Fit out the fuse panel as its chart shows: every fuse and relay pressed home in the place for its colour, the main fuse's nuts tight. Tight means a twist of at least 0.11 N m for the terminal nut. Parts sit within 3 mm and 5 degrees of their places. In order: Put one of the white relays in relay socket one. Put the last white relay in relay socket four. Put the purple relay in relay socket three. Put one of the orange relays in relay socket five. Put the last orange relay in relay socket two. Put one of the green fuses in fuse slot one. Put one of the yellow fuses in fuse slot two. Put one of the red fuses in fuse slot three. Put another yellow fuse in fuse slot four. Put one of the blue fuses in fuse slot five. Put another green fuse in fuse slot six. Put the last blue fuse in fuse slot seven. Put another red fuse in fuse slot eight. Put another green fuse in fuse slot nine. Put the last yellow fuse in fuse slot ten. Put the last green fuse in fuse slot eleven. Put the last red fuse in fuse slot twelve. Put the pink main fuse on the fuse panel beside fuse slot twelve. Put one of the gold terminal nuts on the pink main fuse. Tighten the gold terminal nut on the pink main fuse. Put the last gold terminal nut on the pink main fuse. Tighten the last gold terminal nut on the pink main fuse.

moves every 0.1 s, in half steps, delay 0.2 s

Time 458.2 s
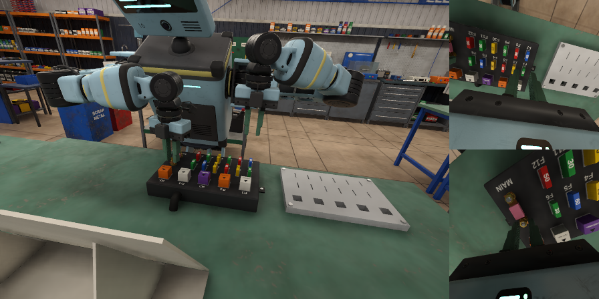C526 R466573381500600500594500466020e390526393 L524549381500600500598500483021e594518405

R504500501500422500500
R504500501500434500500
R502500502500454500500
R500500500500478500500
hold
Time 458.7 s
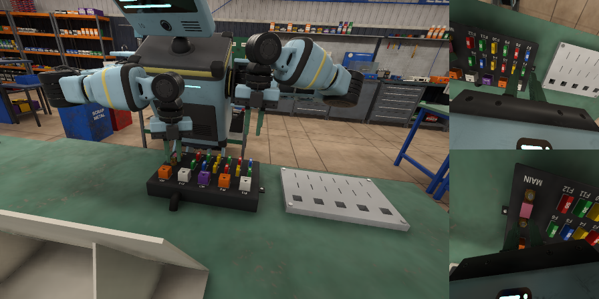C526 R467573381500600500594500533020e391526393 L524549381500600500598500483021e594518405

hold
R500500500500502500490
hold
hold
hold
hold
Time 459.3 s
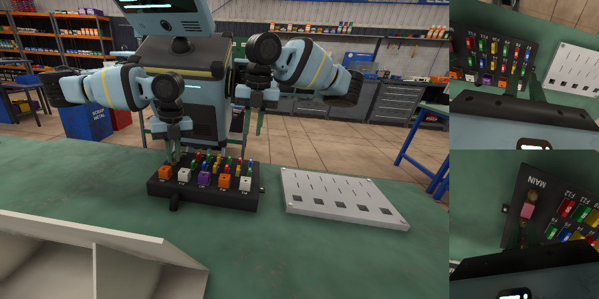C526 R467573381500600500593500538013e391526393 L524549381500600500598500483021e594518405

hold
R500500500500518500500
R498498498500540500500
R498498498500554500500
R498498498500562500500
R498498498500566500500
R498498498500564500500
